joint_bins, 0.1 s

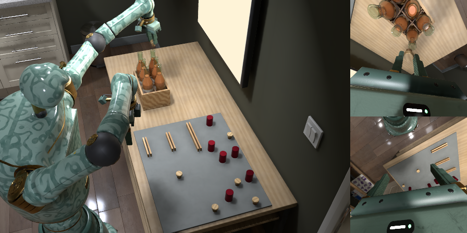R joints 135 6 -96 98 158 -101 119, 346 45 1180, 0 0 -100, 0 100 0, 110. L joints 103 76 -68 51 117 -130 62, 412 716 1132, 12 11 -99, -71 71 -1, 26. Torso joints 334. Base. Camera 499 -908 2161, 1 72 -69, 100 -2 -1

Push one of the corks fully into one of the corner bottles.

128 128 128 128 128 128 128 255 124 130 128 128 127 134 124 38 128 128 128 128
